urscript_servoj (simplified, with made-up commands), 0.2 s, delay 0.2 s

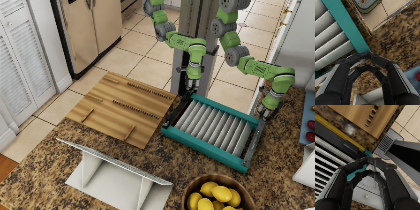R joints -54 -20 70 61 58 -145 -101, 313 120 95, -1 0 -100, -84 -54 0, 0, tips 18 -4 145, 18 5 146, -18 5 146, -18 -4 146. L joints 50 -11 60 64 119 149 32, 347 518 96, 0 0 -100, -80 60 0, 0, tips 19 3 146, 18 -6 146, -18 -4 146, -18 5 146. Torso joints 846. Base. Camera 1360 385 1053, -64 -28 -72, -43 90 3
right: servoj([-0.9339, -0.3510, 1.2285, 1.0680, 1.0182, -2.5356, -1.7627])
right: rq_move(255)
right: set_thumb([0.018, -0.004, 0.145])
right: set_index([0.018, 0.005, 0.146])
right: set_middle([-0.018, 0.005, 0.146])
right: set_ring([-0.018, -0.004, 0.146])
left: servoj([0.8760, -0.1881, 1.0466, 1.1248, 2.0746, 2.6032, 0.5532])
left: rq_move(255)
left: set_thumb([0.019, 0.003, 0.146])
left: set_index([0.018, -0.006, 0.146])
left: set_middle([-0.018, -0.004, 0.146])
left: set_ring([-0.018, 0.005, 0.146])
set_torso([0.846])
set_base([0.000, 0.000, 0.0000])

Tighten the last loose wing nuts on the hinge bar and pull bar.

right: servoj([-0.9359, -0.2984, 1.0914, 1.1750, 1.0513, -2.5793, -2.5889])
right: set_thumb([0.018, 0.026, 0.123])
right: set_index([0.018, -0.039, 0.109])
right: set_middle([-0.018, -0.039, 0.108])
right: set_ring([-0.018, 0.039, 0.109])
left: servoj([0.8778, -0.1359, 0.9081, 1.2323, 2.0287, 2.6592, 1.3675])
left: set_thumb([0.019, -0.028, 0.122])
left: set_index([0.018, 0.037, 0.110])
left: set_middle([-0.018, 0.038, 0.109])
left: set_ring([-0.018, -0.039, 0.108])
set_base([0.000, 0.000, 0.0002])
